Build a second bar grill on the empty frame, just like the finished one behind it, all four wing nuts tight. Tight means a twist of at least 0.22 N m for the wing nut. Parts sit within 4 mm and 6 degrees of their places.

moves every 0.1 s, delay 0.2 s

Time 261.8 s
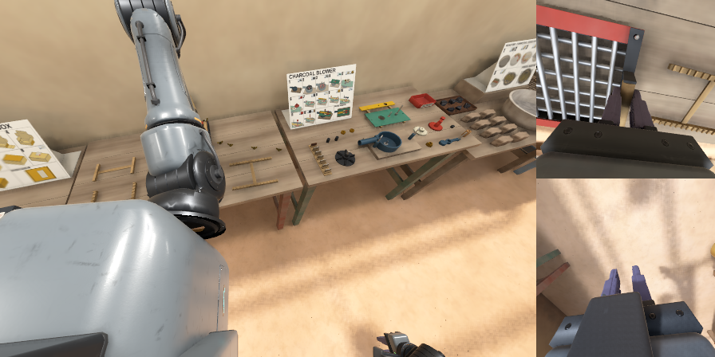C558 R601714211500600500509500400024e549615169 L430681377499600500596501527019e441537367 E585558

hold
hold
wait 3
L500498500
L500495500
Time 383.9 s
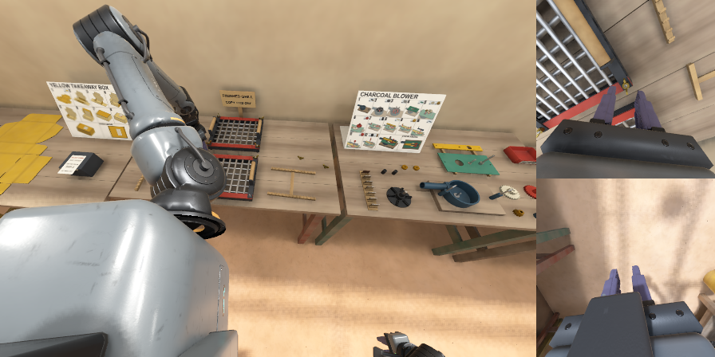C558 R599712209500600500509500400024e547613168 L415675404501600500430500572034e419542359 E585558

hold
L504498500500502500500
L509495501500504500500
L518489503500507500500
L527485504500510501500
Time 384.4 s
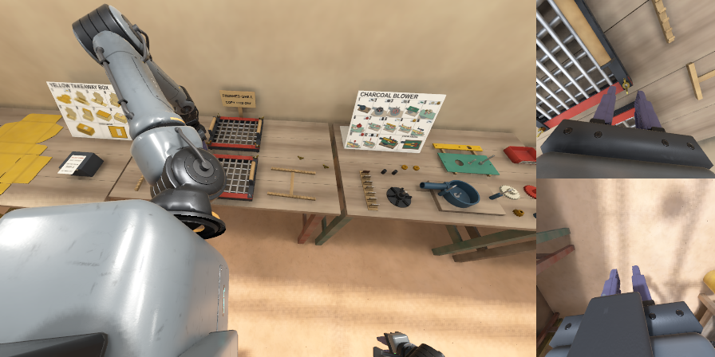C558 R599712209500600500509500400024e547613168 L415674404501600500431500572034e419542359 E585558

L539487503500512501500
L550491503499514500500
L561495501499517500500
L569498500500518500500
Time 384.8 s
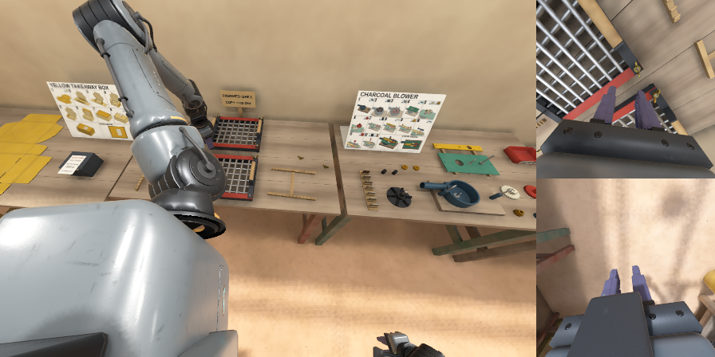C558 R599712209500600500509500400024e547613168 L427669406500600501442499581034e424537360 E585558

L573501500500518500500
L574502500500518500500
L575503498500519500500
L574503497500519500500
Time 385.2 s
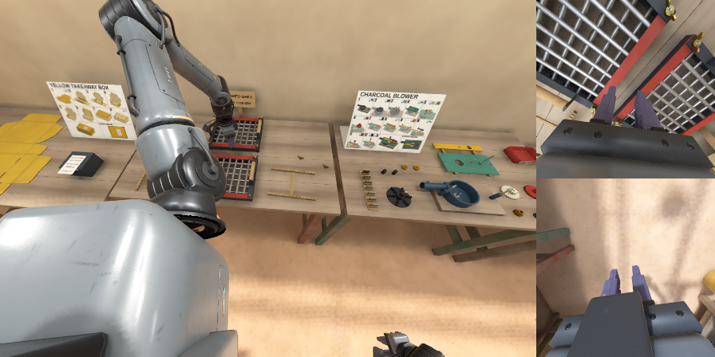C558 R599712209500600500509500400024e547613168 L456668406500600500465500594034e434537365 E585558

L573502498500519500500
L573501499500519500500
L573501500500518500500
L571502500500517499500
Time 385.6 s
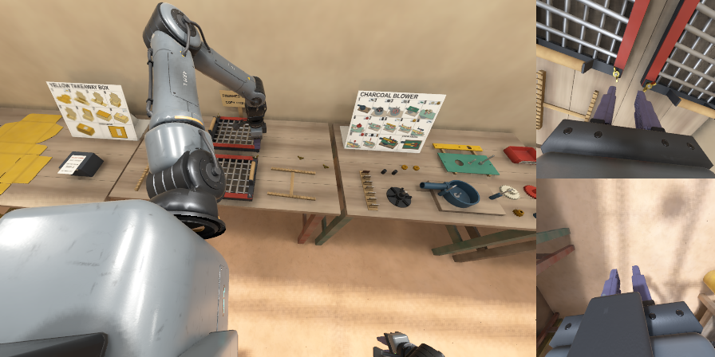C558 R599712209500600500509500400024e547613168 L488669405500600500494500600034e446546372 E585558

L562505500500516499500
L552509499500514500500
L542514499501510500500
L535518499501507500503
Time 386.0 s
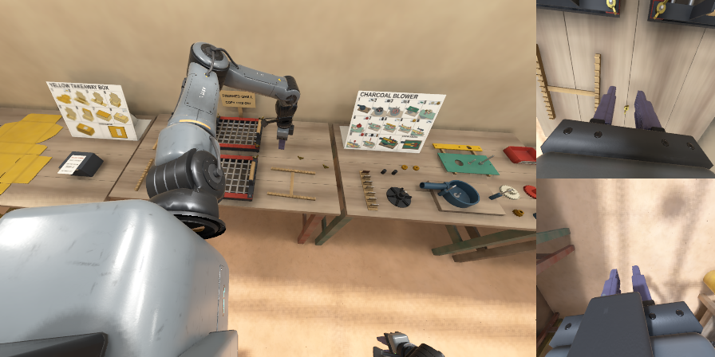C558 R599712209500600500509500400024e547613167 L519670405500600499520500598034e460567377 E585558

L529521499500506500500
L526524500500505500500
L523526500501504500496
L520524499501504500500
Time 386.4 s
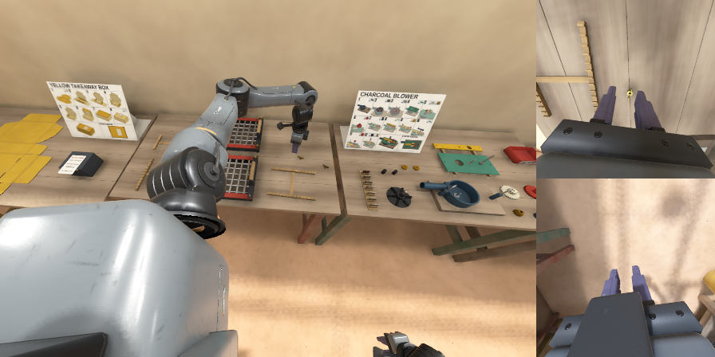C558 R599712209500600500509500400024e547613168 L535677404500600499533501594037e473586375 E585558

L514518500501503500500
L509511501501502500505
L504505501
hold
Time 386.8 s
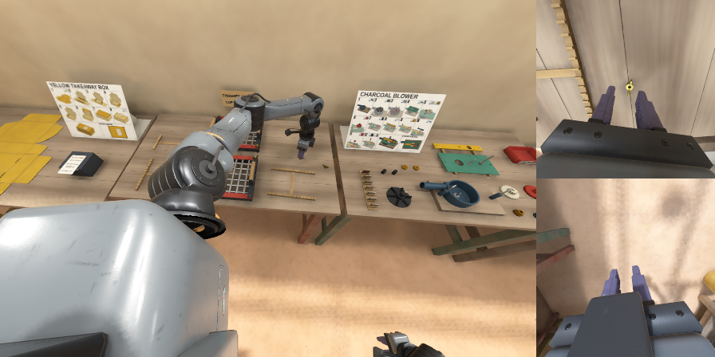C558 R599712209500600500509500400024e547613168 L543687404500600500538501592037e484595370 E585558

hold
hold
hold
L499503501500499500503
L498507502500498500496
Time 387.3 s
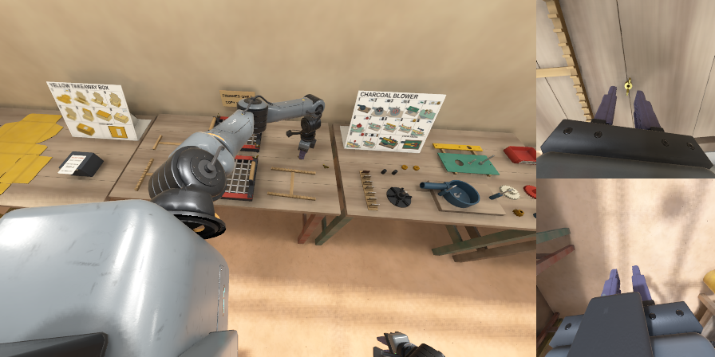C558 R599712209500600500509500400024e547613168 L544689404500600500539500592032e485596369 E585558

L497510503500498500500
L497511504500498499494
L498510503
L499510501
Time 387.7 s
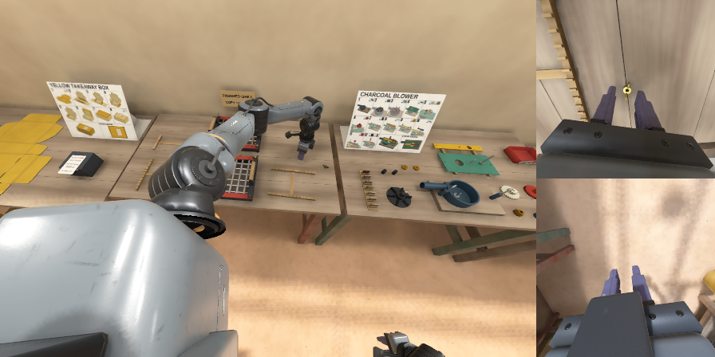C558 R599712209500600500509500400024e547613168 L543692405500600500537500593027e486597369 E585558

L501509500
L501507500
L500503500
L500501500500500500503
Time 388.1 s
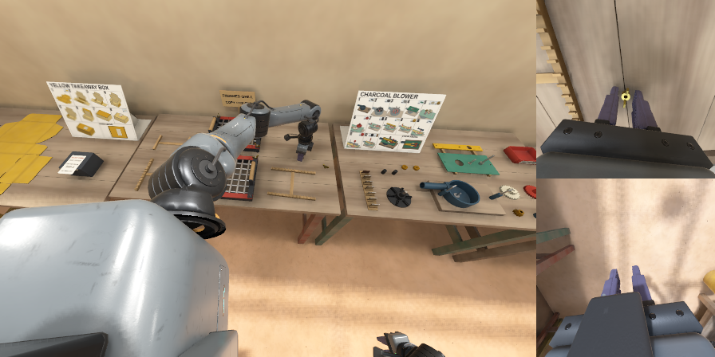C558 R599712209500600500509500400024e547613168 L543696406501600500536500593026e487599368 E585558

hold
L500500500
L500500500500500500496
hold
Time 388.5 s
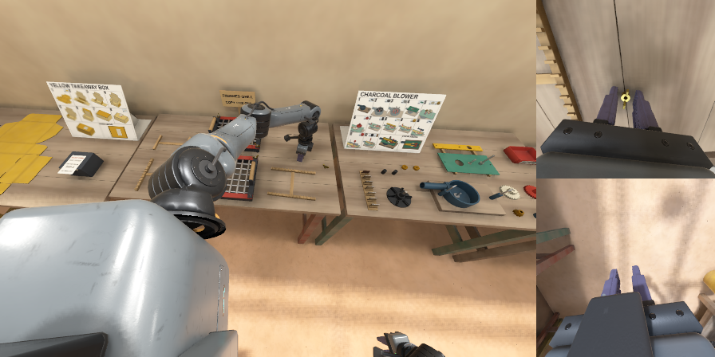C558 R599712209500600500509500400024e547613168 L543697406501600500536500593029e487600368 E585558

hold
L500500500500500500471
hold
hold
hold
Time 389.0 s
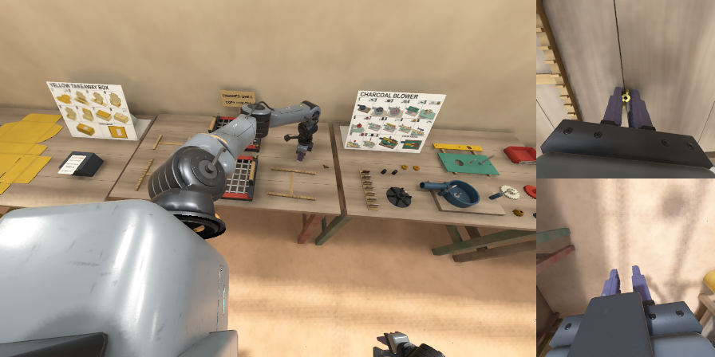C558 R599712209500600500509500400024e547613168 L543697406500600500536500593014e487600368 E585558

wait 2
L500495500
L500489501
L500481502
L499473500
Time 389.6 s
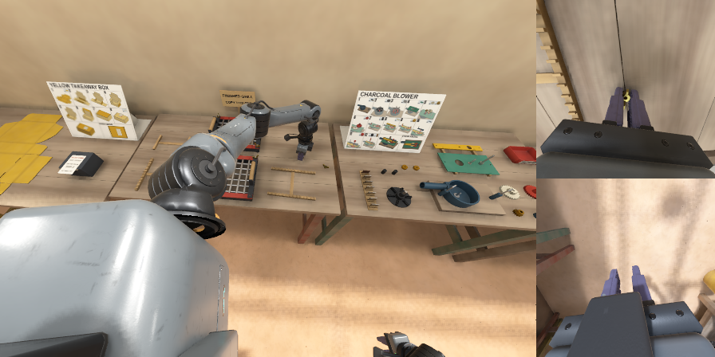C558 R599712209500600500509500400024e547613168 L543695406501600500536500593013e487599368 E585558

L496468498500496500500
L491467496500491500500e481479511
L485465493499487501500e475474511
L479465491499484501500
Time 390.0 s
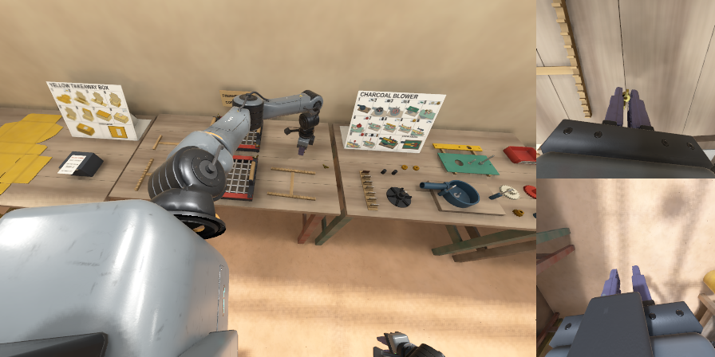C558 R599712209500600500509500400024e547613168 L542683405501600501532499595013e482594371 E585558

L472469488500481500500
L465475485500478500500
L456486481499476500500
L448494478499474500500
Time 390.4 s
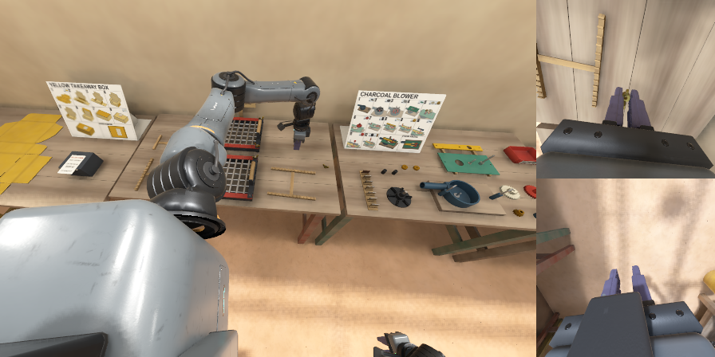C558 R599709211500600500510500400024e547609169 L531665402500600501506499600013e468577377 E585558

L441499475499472500500
L438501474499471499500
L438502473499471499500
L439502474499471499500
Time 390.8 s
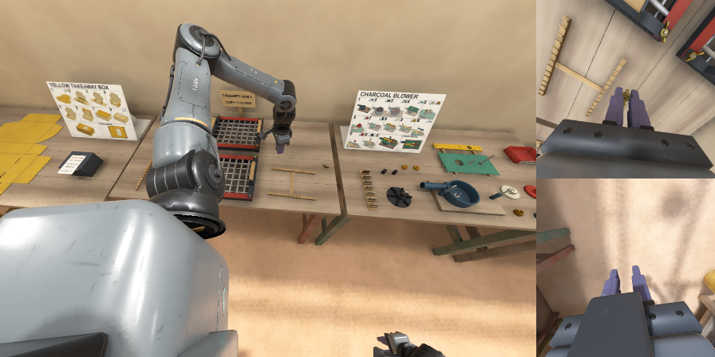C558 R599712209500600500509500400024e547613167 L512666393499600501472498596013e454554375 E585558

L440500475499471500500
L440499475499471500500
L440499474500471500500e470478479
L439499474500471500500
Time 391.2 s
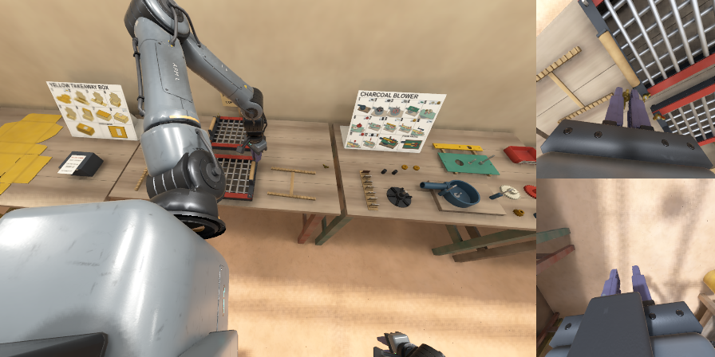C558 R599712209500600500509500400024e547613167 L482666380500600500429500571013e441537367 E585558

L440499475499471500500
L441499475499472500500
L442499475500472500500
L441500474500472500500
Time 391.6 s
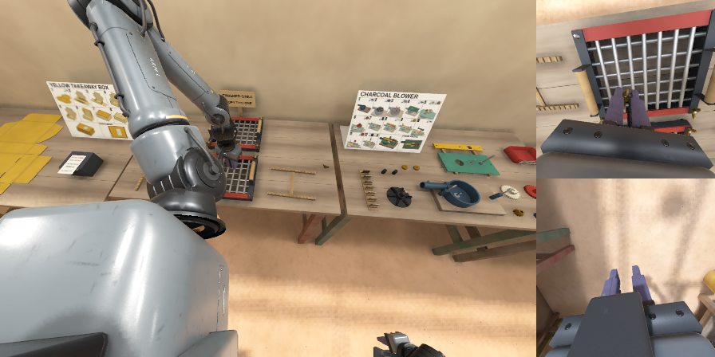C558 R599712209500600500509500400024e547613167 L455666369500600500406500533013e429528358 E585558

L444501474500473500500e493488486
L448501476500474500500e512489500
L455501481500478500500e517495508
L463503485500482500500e512503510
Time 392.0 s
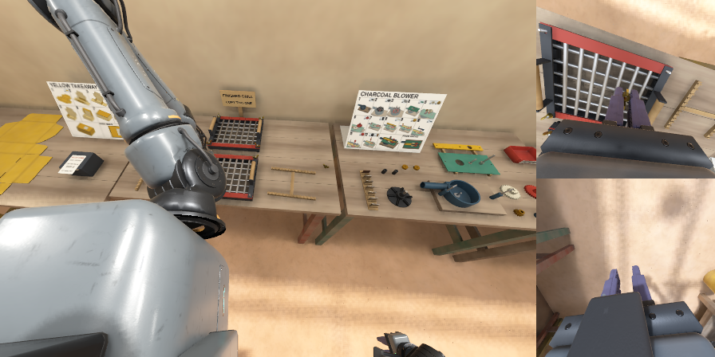C558 R599712209500600500509500400024e547613167 L430666357500600500400500491013e421522349 E585558

L472507489500486500500e501509508
L480511492500489500500
L485514494500491500500
L488516495500492500500
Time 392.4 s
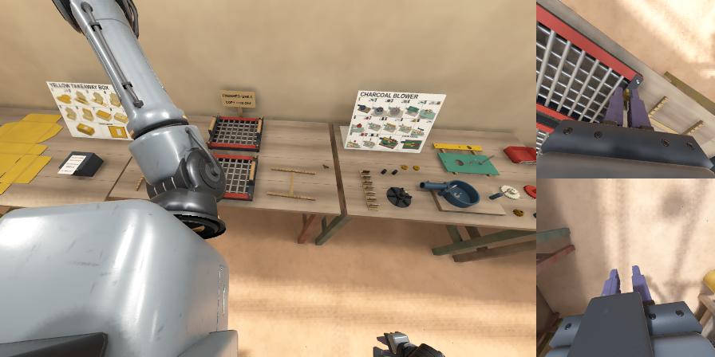C558 R599712209500600500509500400024e547613168 L415669351500600500406500466013e426523352 E585558

L490514496500494501500
L494510497500496501500
L497505499500498500500
hold
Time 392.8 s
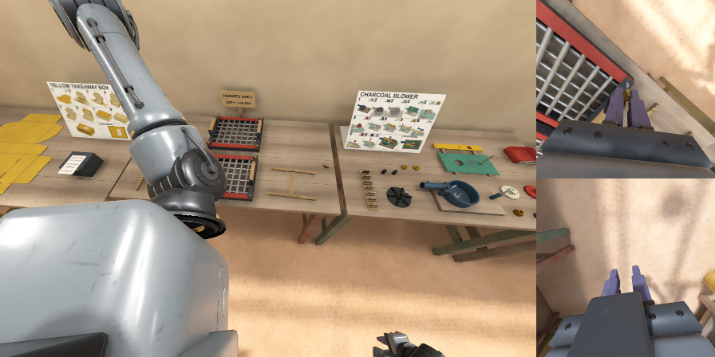C558 R599712209500600500509500400024e547613168 L410675349500600500410500456013e421530354 E585558

hold
hold
L500502499500499500500e491501494
L500506499500497500500e481503487
L500508499500497500500e472505480
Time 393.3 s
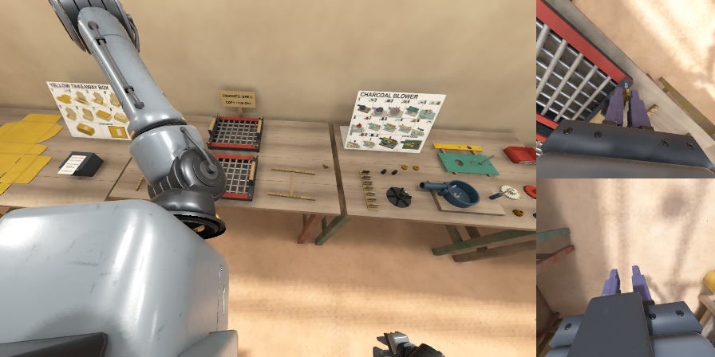C558 R599712209500600500509500400024e547613168 L410676349500600500411500455013e420531354 E585558

L500508499500498500500e469506477
L500507499e476507482
L500506499e485508490
L500506500e489507493
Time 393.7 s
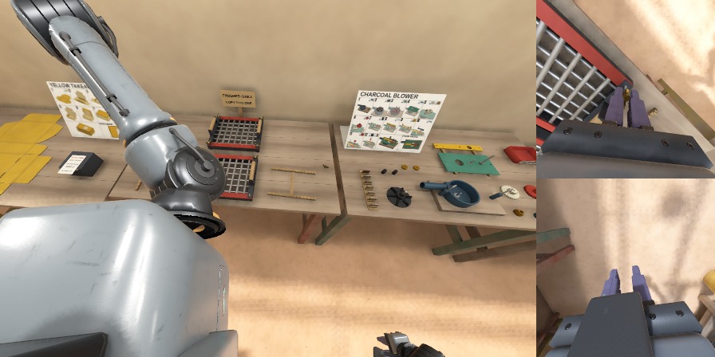C558 R599712209500600500509500400024e547613167 L410678349500600500412500452013e409533347 E585558

L500505500e490506493
Le494504495
hold
hold
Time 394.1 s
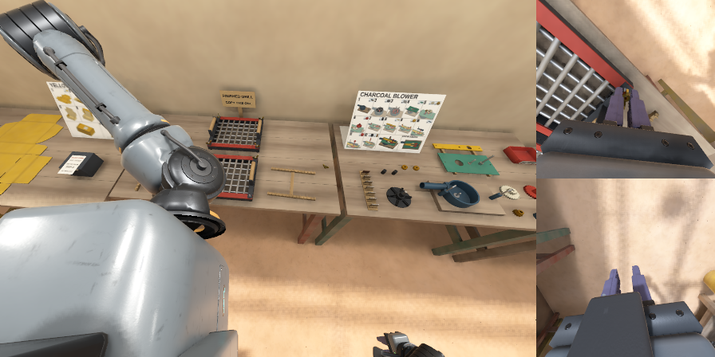C558 R599713209500600500509500400024e547613168 L410682348500600500413500452013e403537343 E585558

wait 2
L501500501 B500500501
L503500502 B500500503
L506500502500501500500 B500500506
L508500503500502500500 B500500510
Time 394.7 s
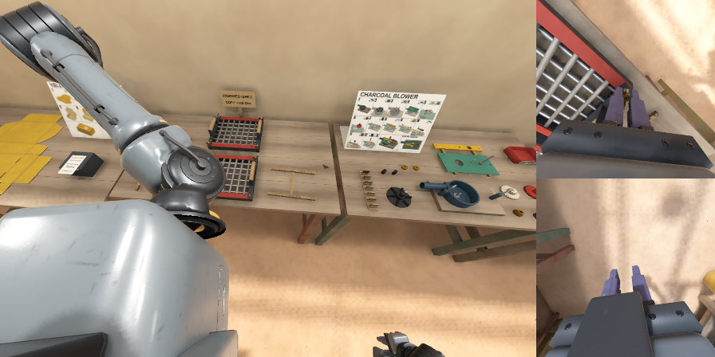C558 R599713209500600500509500400024e547613168 L410682348500600500413500451013e403537342 E585558

L510500504500503500500 B500500513
L513500505500503500500 B500500516
L515500505500503500500 B500500518
L516500506500504500500 B500500519
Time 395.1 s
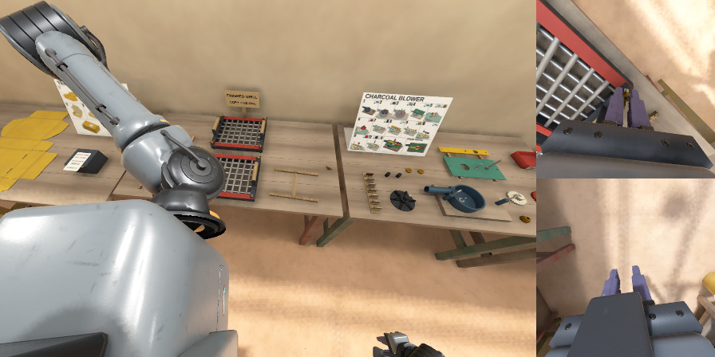C558 R599713209500600500509500400024e547613168 L413682350500600500412500453013e404537344 E585558

L518500506500504500500 B500500520
L519500506500504500500 B500500522
L518500505500505500500 B500500522
L518500505500505500500 B500500522
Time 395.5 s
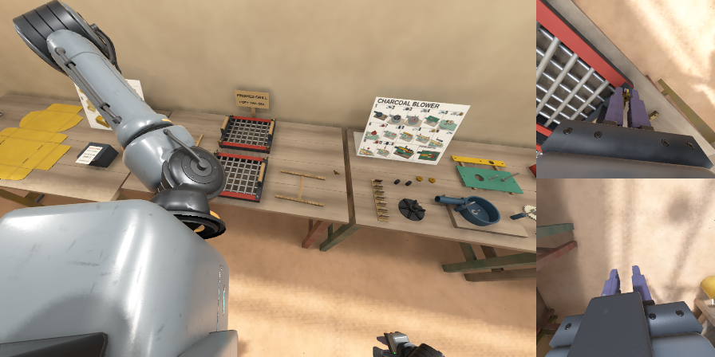C558 R601712210500600500510500400024e550612168 L422681351500600500409500458013e409537346 E585558

L518500504500504500500 B500500521
L516500504500503500500 B500500519
L514500503500503500500 B500500517
L513500503500503500500 B500500515
